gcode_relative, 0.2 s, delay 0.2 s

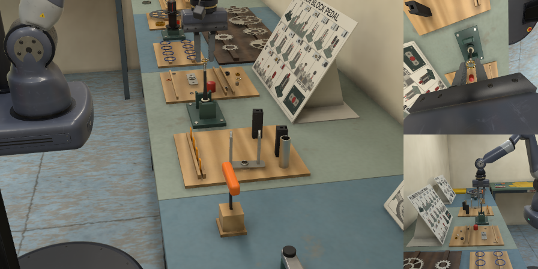R 482 15 1023, 0 0 -100, -100 -1 0, 22. Base. Camera 295 -1205 1456, 13 87 -47, 99 -15 -2

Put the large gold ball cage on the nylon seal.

G91 G1 X0.1 Y0.5 Z-1.5 A0.0 B0.0 C0.0 S19.5
